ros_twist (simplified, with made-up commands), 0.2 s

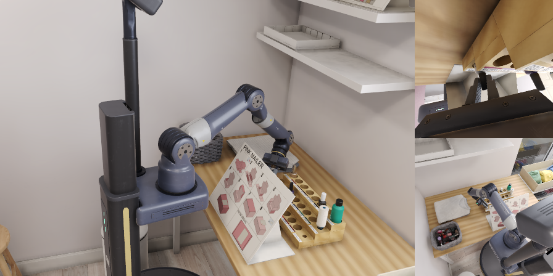R 495 -12 77, -62 -45 -64, 60 -80 -2, 15. Base. Camera -482 -1271 1034, 42 80 -44, 89 -45 4

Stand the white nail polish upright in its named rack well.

twist: {linear: {x: 0.000, y: 0.000, z: 0.000}, angular: {x: 0.00, y: 0.00, z: 0.00}}
gripper: {position: 0.030}
cmd_vel: {linear: {x: 0.000, y: 0.000}, angular: {z: 0.00}}
